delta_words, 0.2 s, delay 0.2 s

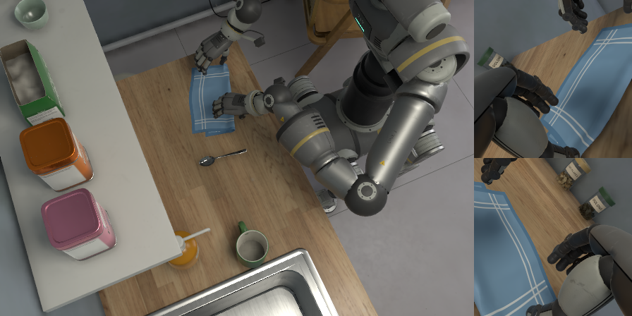R -66 1215 764, -16 99 -5, -80 -16 -58, 50, tips 12 8 104, 18 70 105, 4 70 106, -10 71 102, -23 72 92. L -14 1214 618, -17 99 1, 93 16 -33, 50, tips 12 -8 104, 17 -70 105, 3 -70 106, -11 -71 102, -23 -72 92. Camera 1275, 0 93 37, 100 0 0

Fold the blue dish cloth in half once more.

R left 23 up 7 near 15 tipaway 1 ccw 16 tipright 2 open 1t500500500i500500500m500500500l500501500 L right 1 up 6 away 10 tipnear 1 cw 16 tipright 2 open 1t500500500i500500500m500500500r500500500
